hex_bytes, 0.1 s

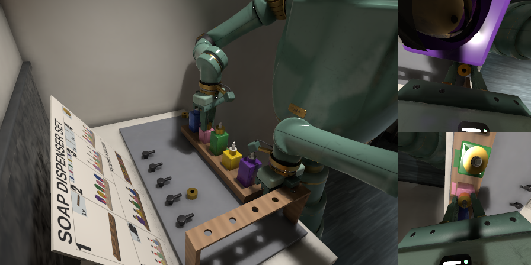R 45 387 653, 0 100 0, -62 0 -79, 29. L 212 466 399, 0 100 0, 88 0 48, 29. Base. Camera 493, 2 54 84, 100 -4 0

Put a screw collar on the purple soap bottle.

80280B8017FA7FDA89FFF800800800800800800FFF800800800
